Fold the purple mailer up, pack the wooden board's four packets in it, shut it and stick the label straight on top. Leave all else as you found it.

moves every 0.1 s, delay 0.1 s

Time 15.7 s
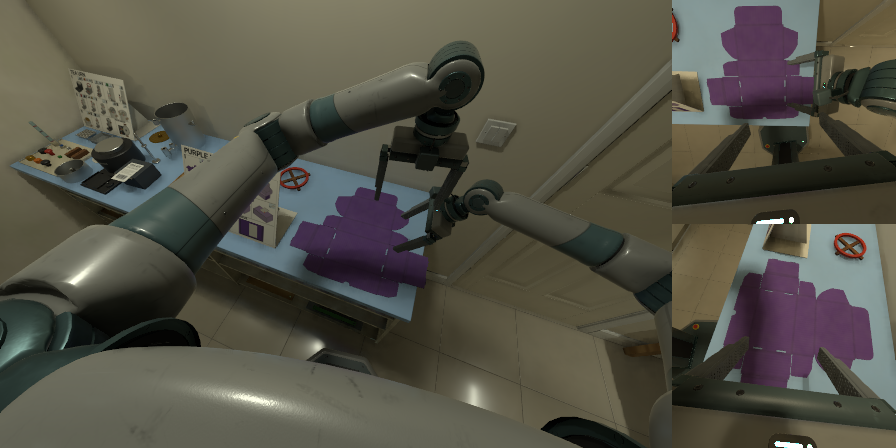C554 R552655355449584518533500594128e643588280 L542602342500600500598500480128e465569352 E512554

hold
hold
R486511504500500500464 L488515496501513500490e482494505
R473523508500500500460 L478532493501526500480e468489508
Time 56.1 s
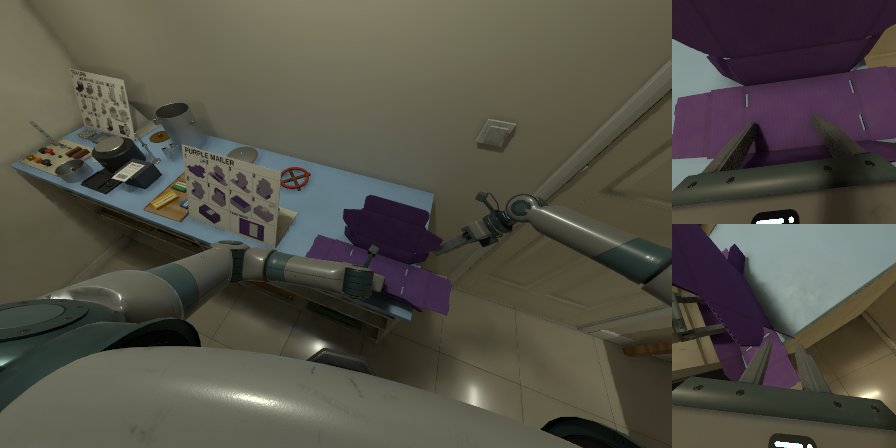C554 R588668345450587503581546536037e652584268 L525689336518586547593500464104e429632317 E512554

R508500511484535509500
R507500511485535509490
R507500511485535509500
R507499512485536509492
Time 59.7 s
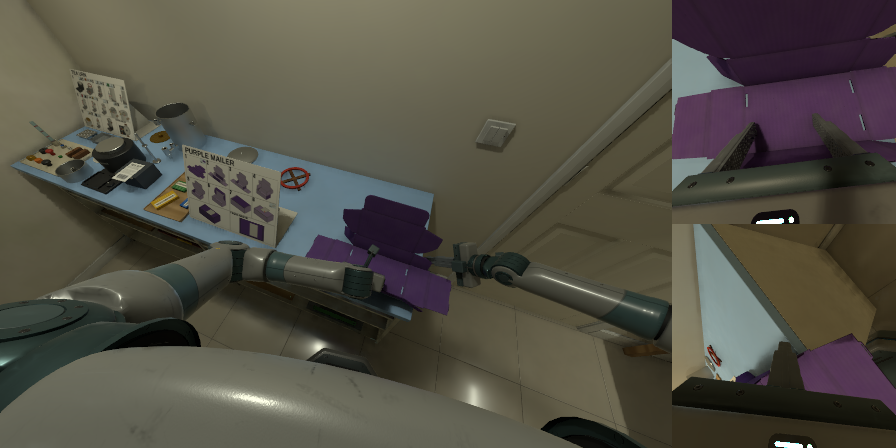C554 R582684344455575548514559420000e655590253 L525689336518586548593500464104e429632317 E512554

R475502468504486490500
R474502478504484489500
R472502487505482489500
R471502493504481488500e492504523
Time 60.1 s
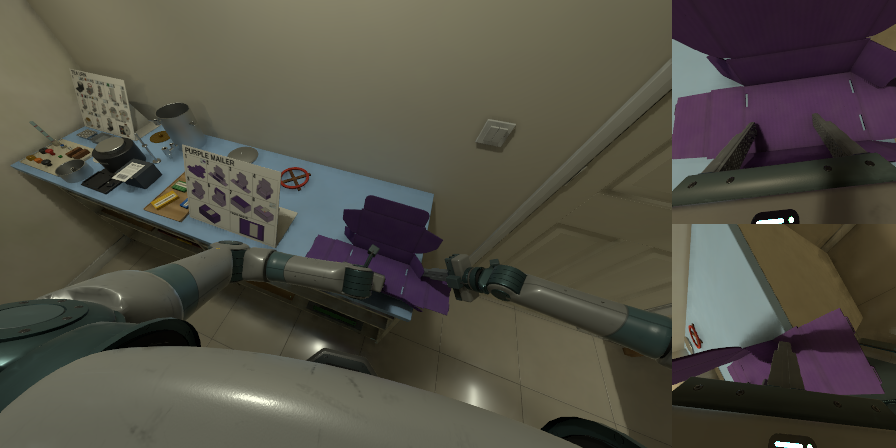C554 R574685333457578545532560427000e655593249 L525689336518586548593500464104e429632317 E512554

R472502498504480488500e491502528
R474502503504480488500e489501533
R476502508504480488500e488500535
R478502510504480489500
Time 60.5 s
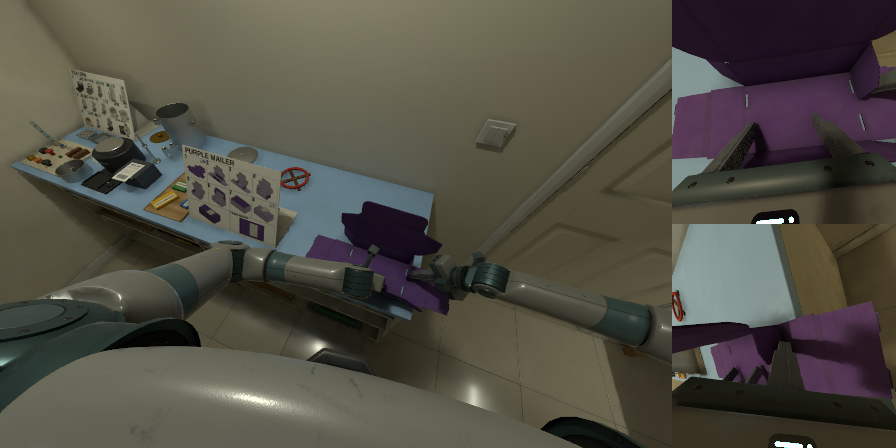C554 R565686332458582540555557439000e652594257 L525689336518586547593500464104e430632317 E512554

R479503515504477488500
R479504522505474487500
R482504527504476488500
R488503530
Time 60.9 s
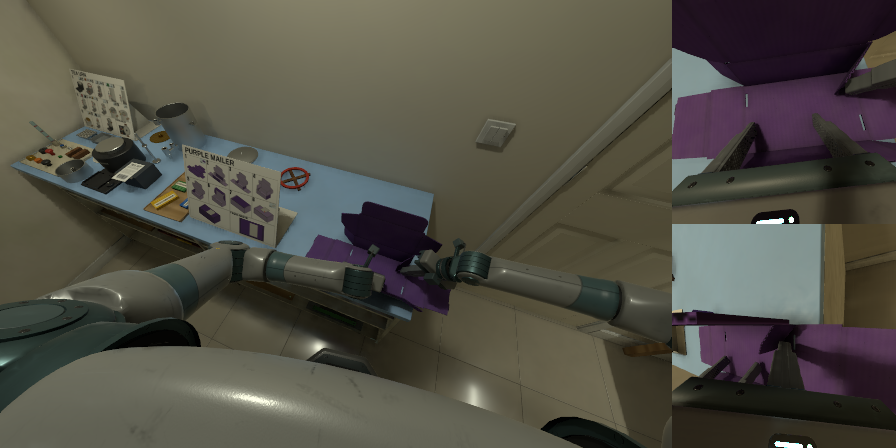C554 R559687337460585534575551458000e647593269 L525689336518586548593500464104e429632317 E512554

R493501524
hold
R497499492499499500500e500497502
R496498469497499500500e507499490
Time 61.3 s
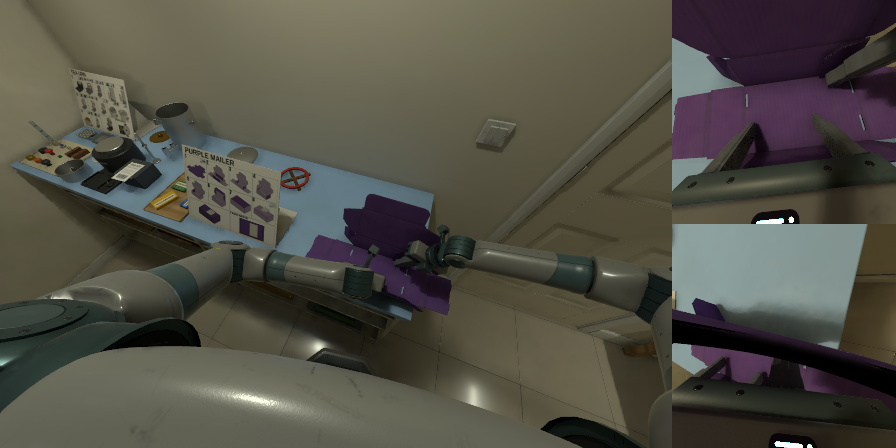C554 R555688344462588529583546470000e643591279 L526689336518586548593500464104e430632317 E512554

R501498450495499501500e514497479
R512498442493499501500e521492471
R529498447493499501500e525482468
R543499455493499501500
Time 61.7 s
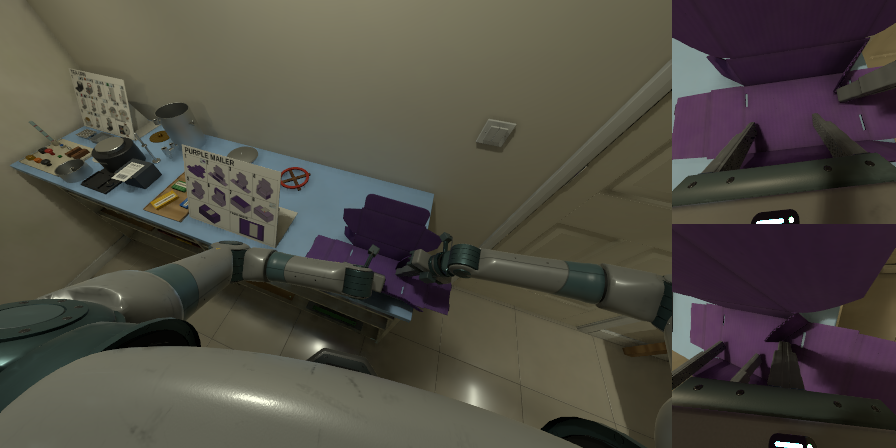C554 R556688332461589525584545469000e646590274 L526689336518586548593500464104e430632317 E512554

R545500456493499501500
R538500450494499501500
R527502442496499501500
R518502437
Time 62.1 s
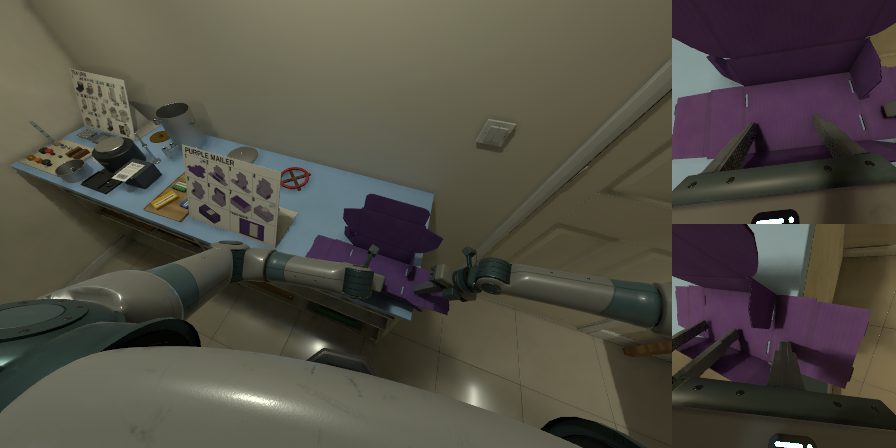C554 R569688317460590519583544467000e655583262 L526689336518586548593500464104e430632317 E512554

R502502437
R483501441e504508471
R465499462
R454498492
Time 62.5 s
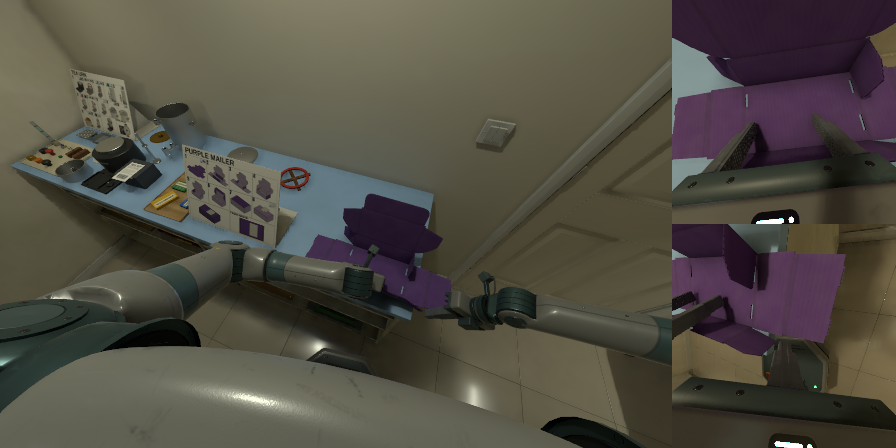C554 R572688297459590517583544467000e659582248 L525689336518586548593500464104e429632318 E512554

R468497520
R497498537
R517499547
R519500554500500501500e496484531
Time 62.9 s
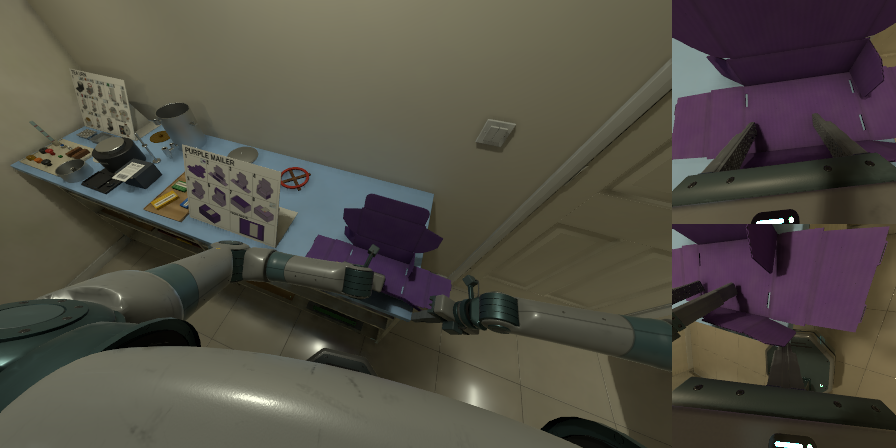C554 R562688298460590517583544467000e656588253 L526689336518586548593500464104e430632317 E512554

R505500555
R488502554500500501500
R473502545501500501500
R463500532501500501500
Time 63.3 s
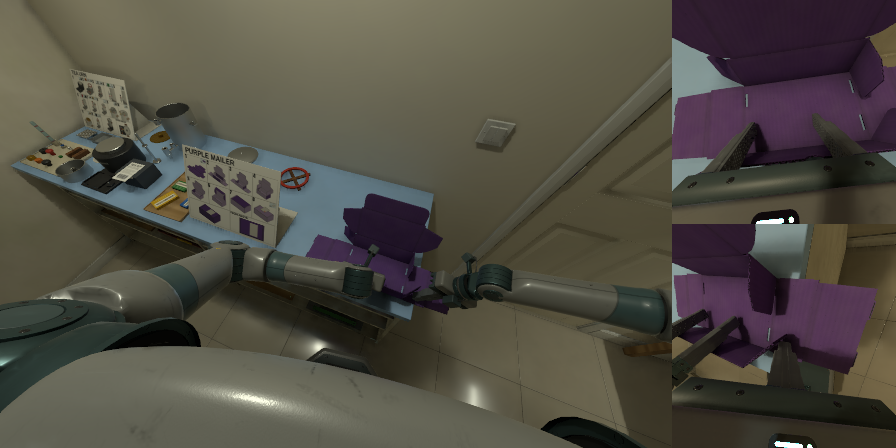C554 R565688315458589516583545467000e654584264 L525689336518586548593500464104e429632318 E512554

R460500516501500501500
R460499504501500501500
R465499495
R472499490e490514506
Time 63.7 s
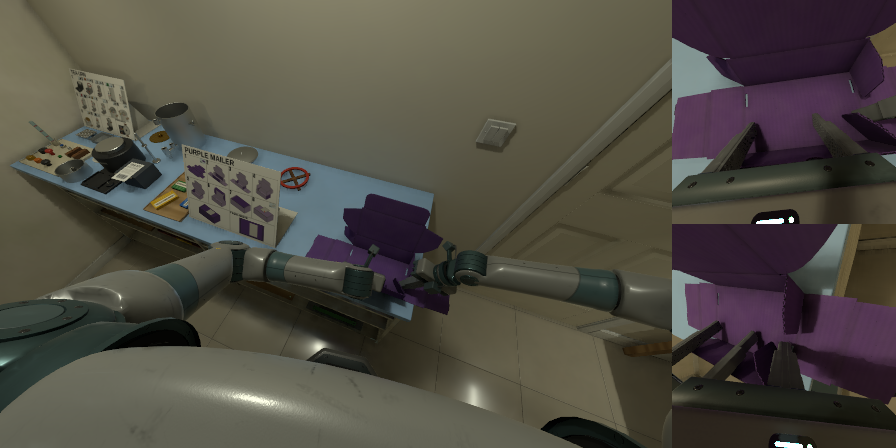C554 R553688323457589517583546467000e647590273 L526689336518586548593500464104e430632317 E512554

R480499489e494509503
hold
R498499504
R507498519
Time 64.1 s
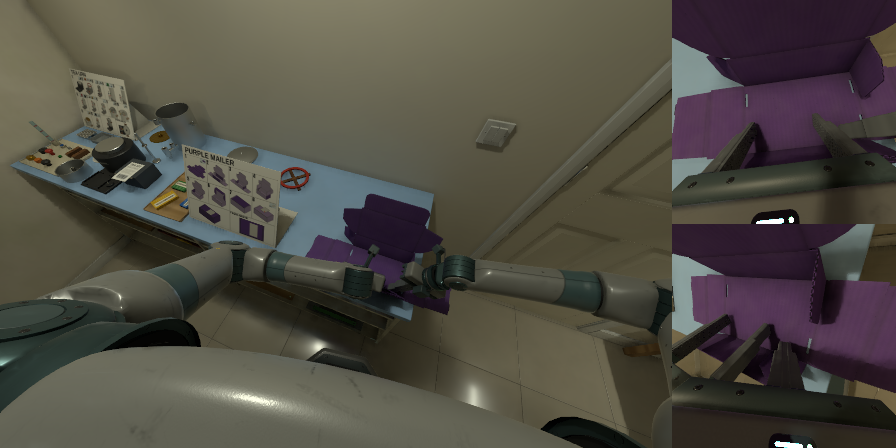C554 R546688320457589517582546467000e645593275 L526689336518586548593500464104e430632317 E512554

R513498531
R516497536
R513495530503493499500e498482517 L499502497
R505491517508482497500e498481517 L499493497499501501476e500495506
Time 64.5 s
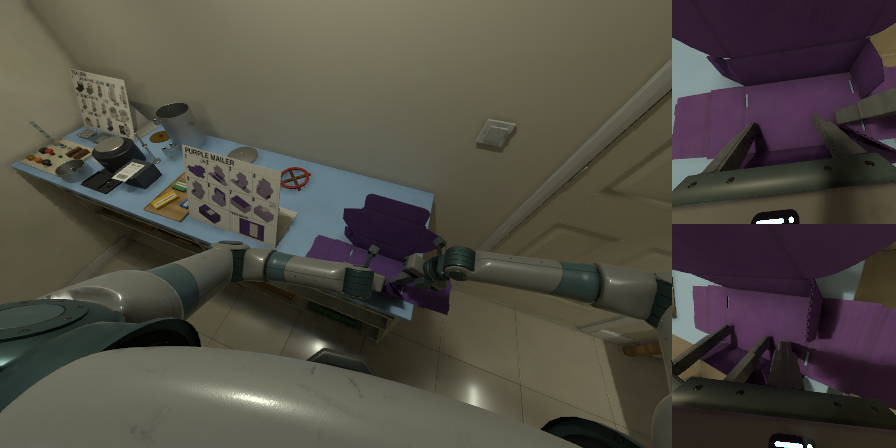C554 R549688328457589517582546467000e644591278 L526689336518586548593500464104e430632317 E512554

R498488505512473494500e498480517 L498476498e501490512
R494485498515467492514e497480517 L497455502499501500460e502484518
R492485496516465492513e496480518 L491442504495502498465e492478523
R492485496516464492531 L480441506488503496460e474472524
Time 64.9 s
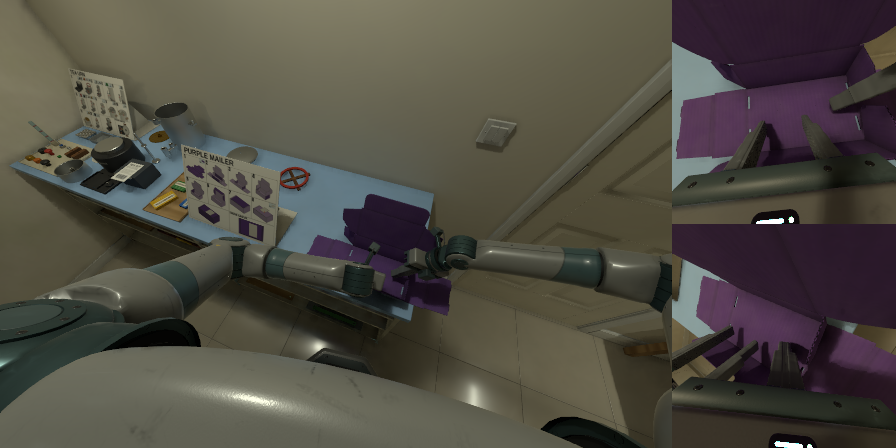C554 R550684331457589516589545493000e643584282 L525683335518587547593500464060e430630319 E512554

R491487497515465492500 L464453506482504494465e450468519
R489488497515465492531 L449468506478504493481
R488493499515465492500 L438483504477505493500
R487499501515464492517 L432492502476505492500
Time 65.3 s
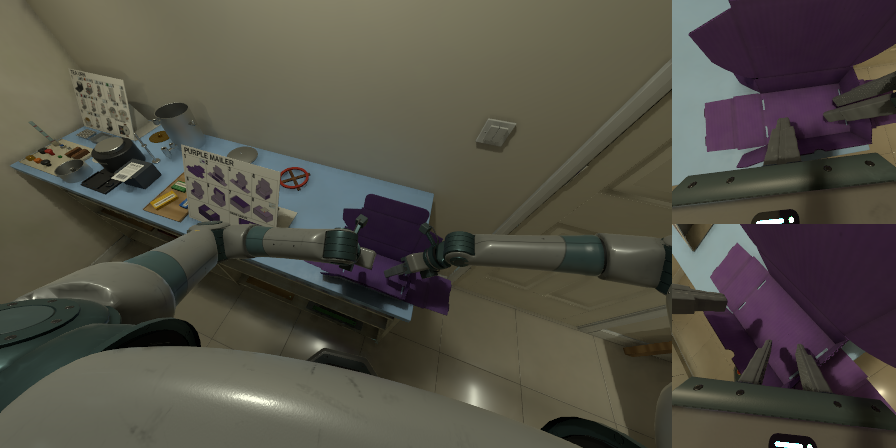C554 R547680330458590515587534536048e641578288 L516667337524592531592489461000e417621325 E512554

R488504504515464492500 L432500495476505492500
R490509505516464492500e480490526 L435506488476504491500
R491510505516465492500e479490526 L443514476477504492500
R492511505516465492500 L452522464478503492500
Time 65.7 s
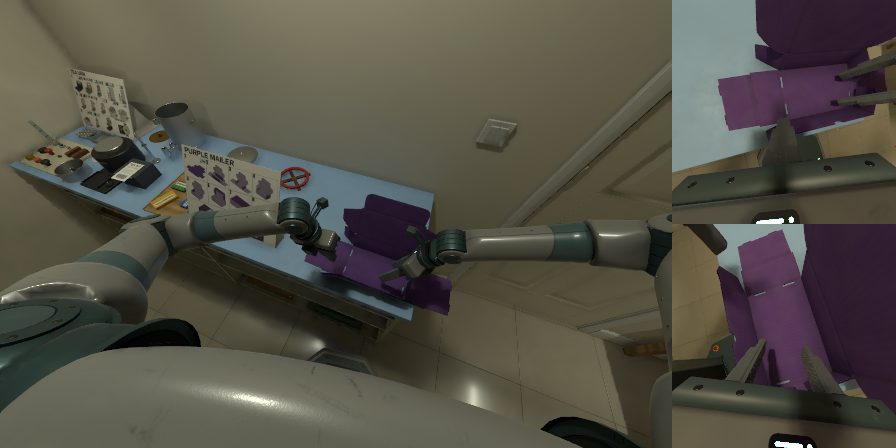C554 R544681331460591514566518573065e637574295 L495666336533594505588471461000e389610320 E512554

R491513506512472493500 L463524460483503494500
R490516507508482496500 L473522464
R491519506 L483515475
R494520503 L491509485
